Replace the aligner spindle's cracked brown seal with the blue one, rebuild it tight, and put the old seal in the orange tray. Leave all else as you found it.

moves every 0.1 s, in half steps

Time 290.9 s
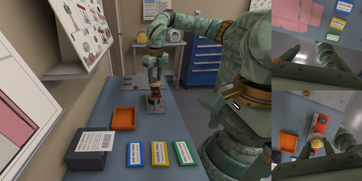C532 R520577390500600500580500560040e544514458 L546567291501600499499501600110e578527229

R500498500502382499500
R502498499502382499500
R502498499500382500500
R502500499500390500460
R500500500500430500500
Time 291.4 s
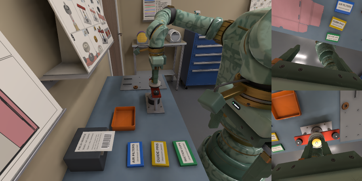C532 R520577390500600500490500599029e545509457 L546567291501600499499501600110e578527229

hold
hold
hold
hold
R500500500500548500500
R500500500500598500500
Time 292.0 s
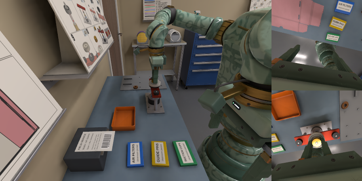C532 R520577390500600500509500600029e545510457 L546567291501600499499501600110e578527229

R500500500500618500500
R501500502500618500500
R501500502500618500500
R501500502498620501500
R500500500498620501500
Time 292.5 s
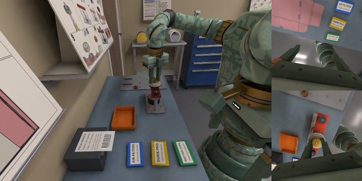C532 R520577390500600500593500537029e544514458 L546567291501600499499501600110e578527229

R500500500498618501500
R501500502498618501500e497526503
R501500502498618501500
R501500502500620500500
R501500502500620500500
